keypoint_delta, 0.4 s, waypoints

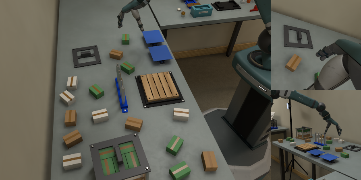R -24 599 980, 4 99 -13, -89 9 44, 96, tips 15 -12 123, 21 106 124, 4 106 125. Base. Camera 769, 0 72 69, 100 1 0

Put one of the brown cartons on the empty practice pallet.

R459513480486512515479491501t500500500i500500500m500500500
